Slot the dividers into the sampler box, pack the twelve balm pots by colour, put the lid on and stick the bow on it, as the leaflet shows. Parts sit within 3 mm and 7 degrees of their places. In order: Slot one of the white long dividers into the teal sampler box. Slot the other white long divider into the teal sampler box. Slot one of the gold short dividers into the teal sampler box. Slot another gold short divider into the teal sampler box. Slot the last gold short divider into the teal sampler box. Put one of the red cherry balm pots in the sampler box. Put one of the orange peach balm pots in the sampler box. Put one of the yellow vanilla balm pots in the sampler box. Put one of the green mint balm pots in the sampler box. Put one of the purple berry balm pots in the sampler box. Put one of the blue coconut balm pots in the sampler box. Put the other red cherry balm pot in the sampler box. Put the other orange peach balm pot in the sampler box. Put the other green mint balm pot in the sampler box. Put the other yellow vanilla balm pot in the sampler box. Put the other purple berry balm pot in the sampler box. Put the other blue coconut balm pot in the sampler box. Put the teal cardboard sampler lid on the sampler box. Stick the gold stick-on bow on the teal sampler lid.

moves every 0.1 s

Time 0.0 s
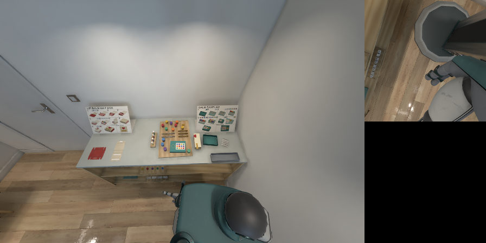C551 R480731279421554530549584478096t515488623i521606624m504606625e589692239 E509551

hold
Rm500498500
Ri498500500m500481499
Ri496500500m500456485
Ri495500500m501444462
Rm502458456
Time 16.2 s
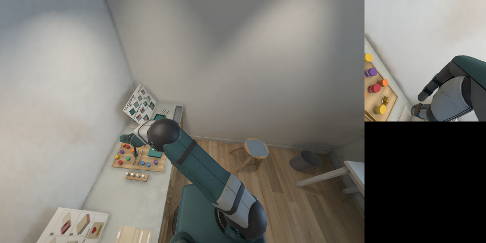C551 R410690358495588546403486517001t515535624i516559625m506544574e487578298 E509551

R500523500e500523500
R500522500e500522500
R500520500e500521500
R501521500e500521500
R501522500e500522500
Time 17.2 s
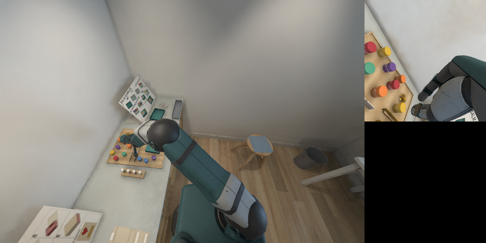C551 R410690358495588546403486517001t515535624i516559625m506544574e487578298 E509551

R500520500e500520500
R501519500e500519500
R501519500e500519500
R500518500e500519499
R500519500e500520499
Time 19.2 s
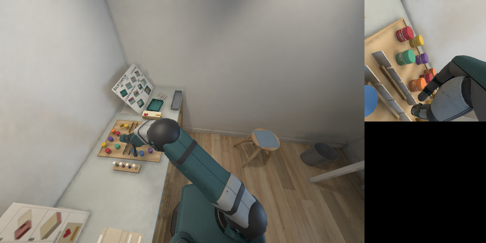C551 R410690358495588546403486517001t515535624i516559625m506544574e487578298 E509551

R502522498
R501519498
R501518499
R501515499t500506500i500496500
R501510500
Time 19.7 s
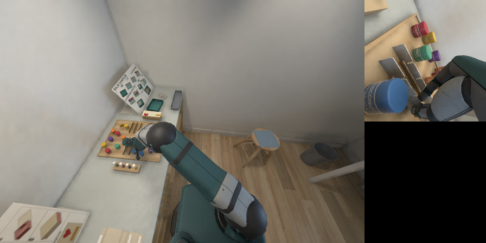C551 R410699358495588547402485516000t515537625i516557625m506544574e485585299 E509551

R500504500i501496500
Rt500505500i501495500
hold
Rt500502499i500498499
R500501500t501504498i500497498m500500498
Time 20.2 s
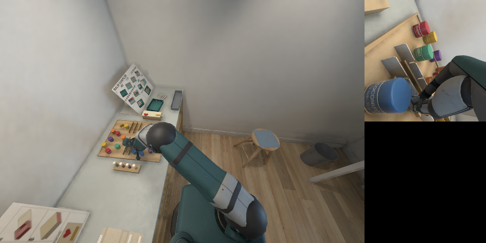C551 R410699358495588547402485516000t515540625i516554626m506544574e485585299 E509551

R500499500m500500497
R500490500t501506499i501495499m500500497
R500478500m500500497
R500465500
R499458504
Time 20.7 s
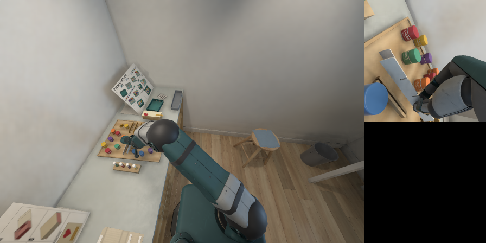C551 R410689358494588547402485516000t515541625i517554626m506544570e487580298 E509551

R498463519500502500500
R497474537501504499500
R496487550501505499500m500500499
R495497554502505500500
R496506546502504500500
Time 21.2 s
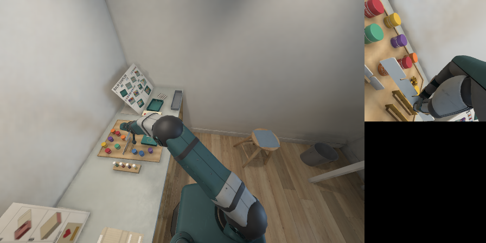C551 R408680378499587549404486523000t515542625i517554626m506544569e490581302 E509551

R497513534
R498510518501501500500
R500504506
R501500501
R501500500
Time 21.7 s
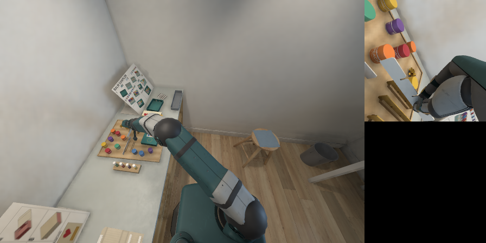C551 R408684385500587550404486524000t515542625i517554626m506544569e489589307 E509551

hold
B506500499
B517500497
B531500495
B543500494
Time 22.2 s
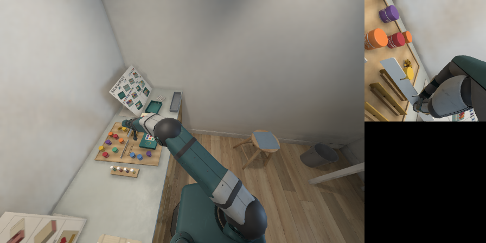C551 R408684385500587550404486524000t515542625i517554626m506544569e489588304 E509551

B553500492
B560499490
B566499489
B569499490
B569500491
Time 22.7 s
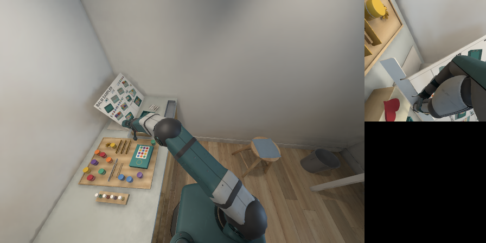C551 R408684385500587550404486524000t515542625i517554626m506544569e488588303 E509551

B565499490
B560499490
B553500492
B543500495
B531500495
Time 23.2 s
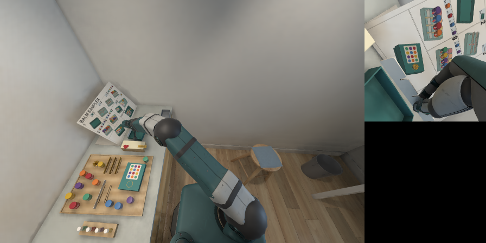C551 R408684385500587550404486524000t515542625i517554626m506544569e488589304 E509551

B517500496
hold
hold
hold
hold
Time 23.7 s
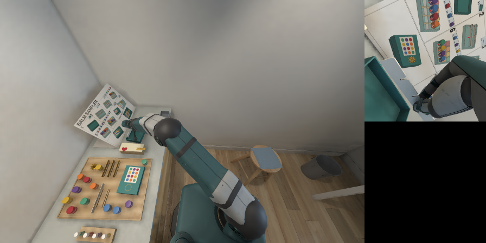C551 R408684385500587550404486524000t515542625i517554626m506544569e489589306 E509551

hold
hold
R502506502499501500500
R503512504498502500500
R502516504
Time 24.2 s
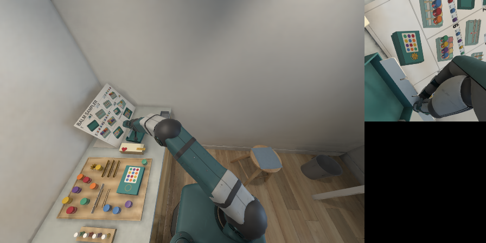C551 R408687386500588548404486526000t515542625i517554626m506544569e489590307 E509551

R501515501
R500511500
R501507500
R501505500
R501504500
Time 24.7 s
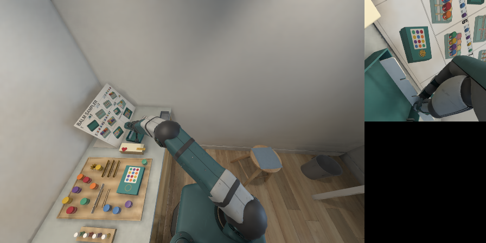C551 R409692386501588548404486526000t515542625i517554626m506544569e488594308 E509551

R500504500
R500504500
hold
hold
hold
R499501500
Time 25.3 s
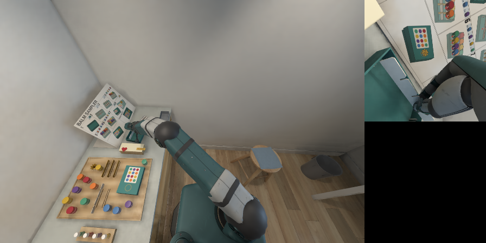C551 R409693386500587548404486526000t515542625i517554626m506544569e488595308 E509551

R499502501
R499504501
R500504501
R500503498
R500501497
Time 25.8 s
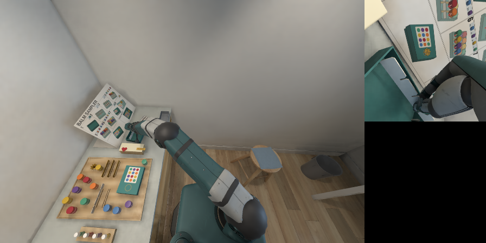C551 R408695386500588548404486526000t515542625i517554626m506544569e487597309 E509551

R500502497
R500504499
R500507500
R500507501
hold
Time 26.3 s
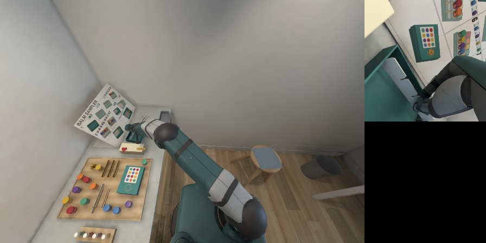C551 R408697386500588548404486526000t515542625i517554626m506544569e487598309 E509551

hold
R500500500
hold
hold
R500503500
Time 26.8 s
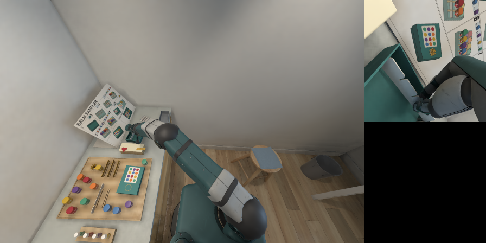C551 R408698386500588548404486526000t515541625i517554626m506544569e487599309 E509551

R500507500
R500509500
R500508501t501504499i500496499
R500505500t500501500i500499500
Rt500499500i500501500
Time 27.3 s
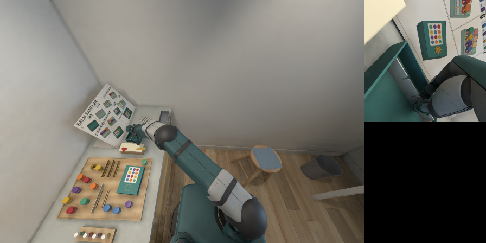C551 R408701386500588548404486526000t515541625i516554626m506544569e486602309 E509551

Rt500497500i500503500
Rt501495500i500505500
Rt500491499i499508499m500500503
Rt500493499i499505499m500500502
Rt500496500i499502500m500500502
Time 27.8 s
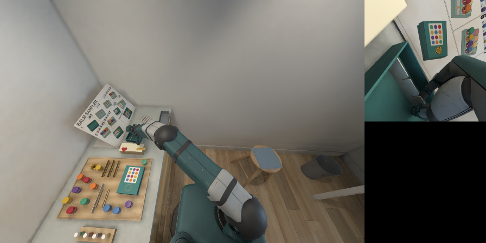C551 R408701386500588548404486526004t515534624i516561625m506544571e486602309 E509551

Rt500499500m500500502
hold
R501500500m500500502
Rm500500502
hold
R500497500
R500486500
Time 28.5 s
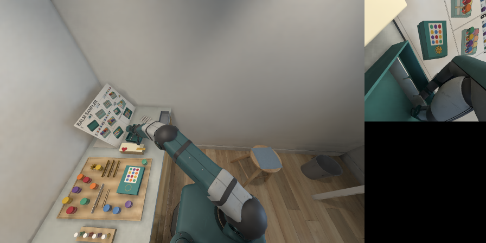C551 R408701386500588548404486526005t515533624i515561626m506544574e487601309 E509551

R499473499t500501500i500497499
R498463491499500501500t500502500i500498500
R496462479498499501500
R493474463496499502500
R490490451494498502500
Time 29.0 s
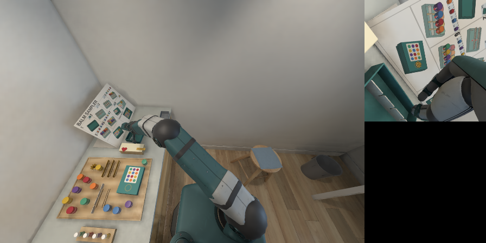C551 R407686380499588547404485525002t515534624i516559626m506544574e488587304 E509551

R488499445493498502500
R487500443492498502500
R487500443492498502500
R486500443493497501500
R485500443493497501500
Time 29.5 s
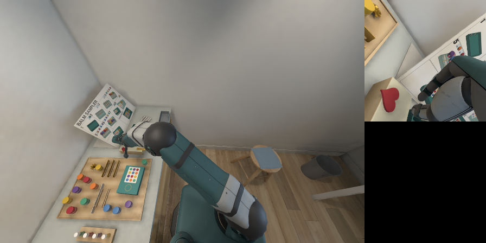C551 R400686349493594535404484523002t515535624i516559626m506544574e485578293 E509551

R485499443492497501500
R486499442492497501500
R486499442493497501500
R486500443493497501500
R486499443493497500500
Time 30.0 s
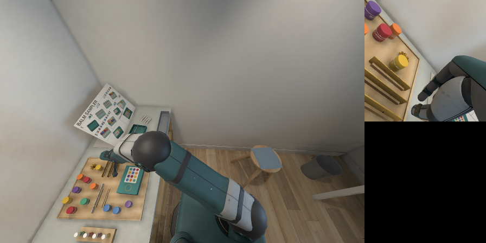C551 R392686320490597522403485520002t515535624i516559626m506544574e481574282 E509551

R486499443493497500500
R486500442493497499500
R486500442493497499500
R486499443493497499500
R487503447494497499500
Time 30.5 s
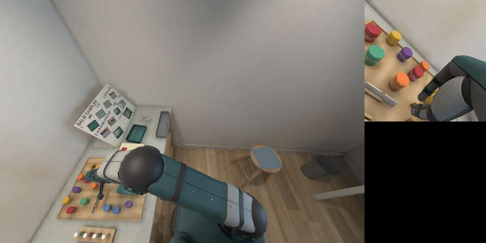C551 R385685292490599510402488516002t515535624i516559626m506544574e478572270 E509551

R489508453495497500500
R493517470497498500500
R498521487498500500500
R500515498
R500506499
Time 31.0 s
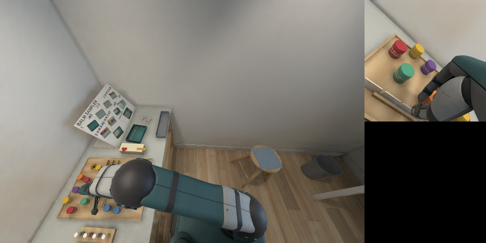C551 R382693279490599504402490515002t515535624i516559626m506544574e474577265 E509551

R500500499
hold
R501501500
R501507500
R501513500
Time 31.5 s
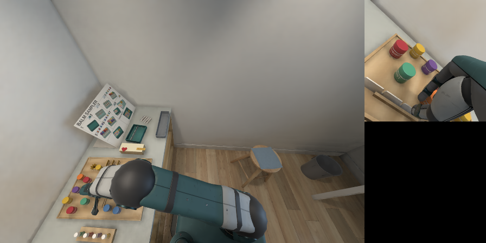C551 R382694279490599504402490515002t515535624i516559626m506544574e473578266 E509551

R501515500
R501512500t500505500i501493500
R501508500
R500504500t500505500i501492499
Rt500505500
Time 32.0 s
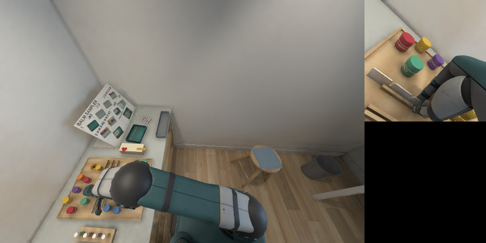C551 R382699279490599504402490515000t515539625i516553626m506544574e472582266 E509551

Rt500502499i501495499
Rt501504498i501494498m500500498
Rm500500497
R500498500i501496499m500500497
R501489500t500504499m500500497
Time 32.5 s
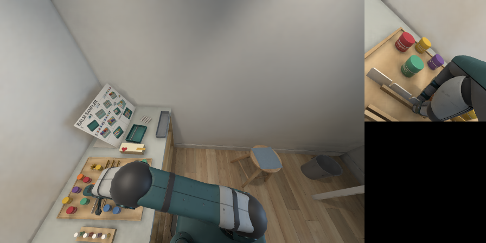C551 R382699279490599504402490515000t515539624i517552626m506544571e472582266 E509551

R501478500
R501466500
R503460502
R513463512500502500500i500496499m500500499
R525472525501504500500
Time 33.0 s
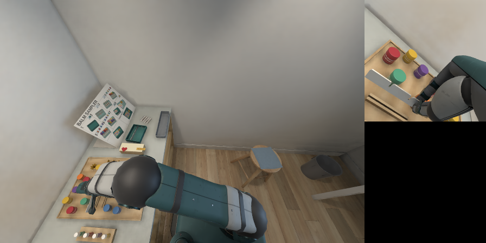C551 R385683280490599505402489516000t515539624i517551626m506544569e479570266 E509551

R535484535501506499500
R539494538501507499500
R540500540501508499500
R540502541501508500500
R540501541501509500500
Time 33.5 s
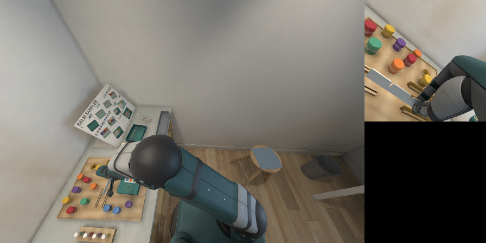C551 R402680297491599507404489526000t515539624i517552626m506544569e488561273 E509551

R539501540501509499500
R533507534501507499500
R524513525501505499500
R514512514
hold
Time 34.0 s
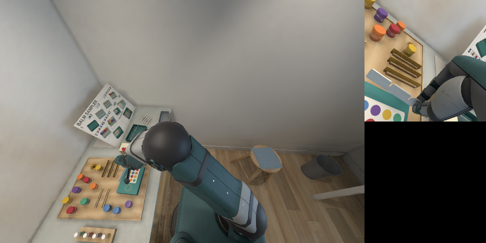C551 R418683313492599509408489538000t515539624i517552626m506544569e492560279 E509551

hold
R500499501500500500500
hold
hold
R501500500 B500500505
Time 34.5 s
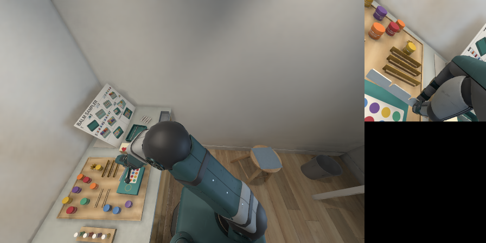C551 R418684313493599510408489538000t515539624i517552626m506544569e492560279 E509551

B500500518
B500500533
R499500499 B500500540
B500500532
B501500515
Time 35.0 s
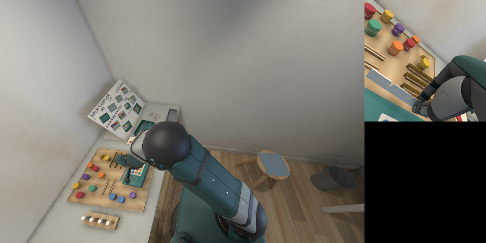C551 R418684313493599510408489538000t515539624i517552626m506544569e492560280 E509551

R501499501 B507500502
Rt501505499m500500499 B518500498
R501500501 B530500498
B540500498
B549500498
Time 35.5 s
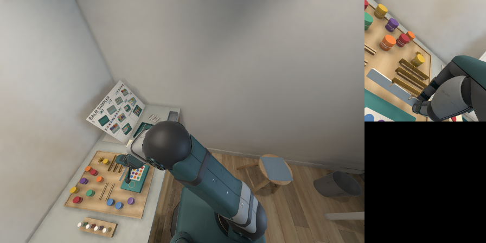C551 R418683313493599510408489538000t515539625i517552626m506544568e492560280 E509551

B557500499
R500500501 B564500499
B568500499
B571500499
B571500500
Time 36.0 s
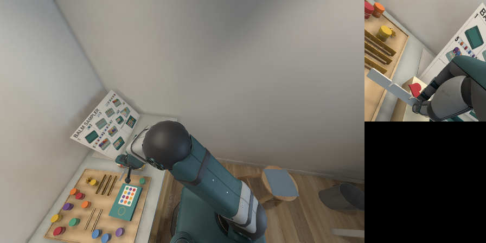C551 R418684313493599510408489538000t515539625i517552626m506544568e493560283 E509551

B570500500
B566500500
B561500499
B553500500
B545500500
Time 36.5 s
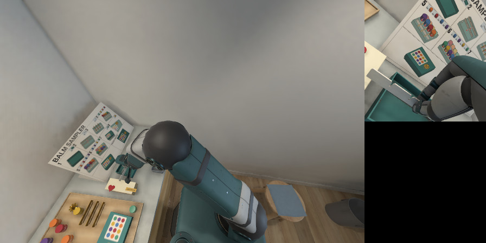C551 R418684313493599510408489538000t515539625i517552626m506544568e492560279 E509551

B534500500
B523500500
B512500500
hold
hold
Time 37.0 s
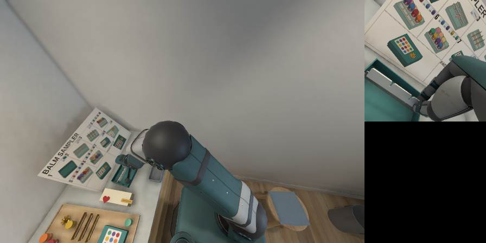C551 R418684313493599510408489538000t515539625i517552626m506544568e492560279 E509551

R499506496 B500500500
R497512494499500500500
R497515495
R499514498
R500511499
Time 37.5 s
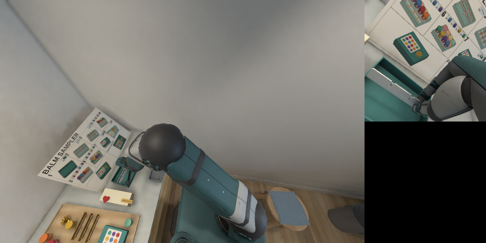C551 R417689311493599509408490538000t515539625i517552626m506544568e489563280 E509551

R500507500
R499504500
R500504499
R500505499
R500504500
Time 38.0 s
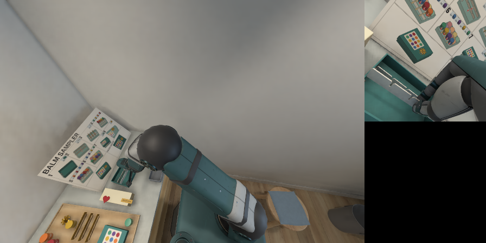C551 R417692311492599509408490538000t515539625i517552626m506544568e487565281 E509551

R500502500
hold
R501500500
hold
Rt502506498i501495499
R500501501t501508497i501493498m500500498
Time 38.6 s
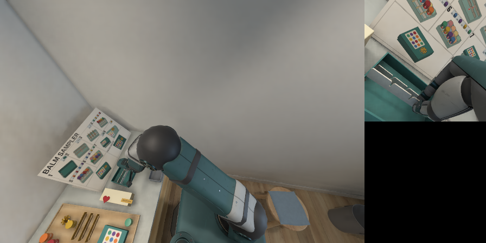C551 R417693311492599509408490538000t516539624i517552626m506544568e487566281 E509551

R500502501i501492497m500500497
R500503501t501509497i501492497
R500504500m500501497
R500503498
R499502497500499500500
